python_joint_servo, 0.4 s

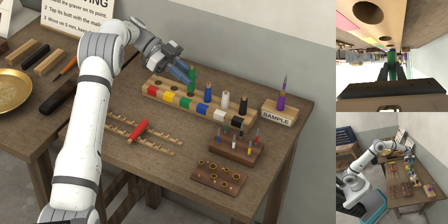R joints 15 57 64 -57 99 -51, 590 -333 93, -62 -69 -38, 75 -67 -1, 20. Torso joints 380. Base. Camera -566 -135 1039, 73 -8 -68, -12 -99 -1
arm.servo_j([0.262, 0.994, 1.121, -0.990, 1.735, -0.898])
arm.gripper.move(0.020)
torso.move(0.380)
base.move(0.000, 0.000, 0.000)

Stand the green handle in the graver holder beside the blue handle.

arm.servo_j([0.261, 1.018, 1.130, -0.988, 1.716, -0.862])
arm.gripper.move(0.012)
